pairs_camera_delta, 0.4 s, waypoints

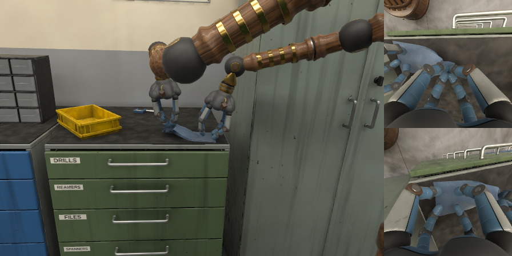R 71 16 1115, -34 89 31, -63 -45 63, 52, tips 0 -36 179, 34 0 179, 0 36 179, -34 0 178. L -95 -23 1116, 11 94 32, -68 31 -67, 5, tips 0 13 180, 13 2 180, -2 -11 181, -13 -2 180. Camera 1344, 3 -95 -31

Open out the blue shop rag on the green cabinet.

R: position x=-3 y=+0 z=-4 grip=+13 thumb thumb_x=+0 thumb_y=-6 thumb_z=+0 index index_x=+8 index_y=+0 index_z=+0 middle middle_x=+0 middle_y=+6 middle_z=+0 ring ring_x=-8 ring_y=+0 ring_z=+0 | L: position x=+0 y=+0 z=+0 grip=-5 thumb thumb_x=+0 thumb_y=-13 thumb_z=-7 index index_x=-18 index_y=-2 index_z=-11 middle middle_x=+1 middle_y=+20 middle_z=-12 ring ring_x=+18 ring_y=+3 ring_z=-11
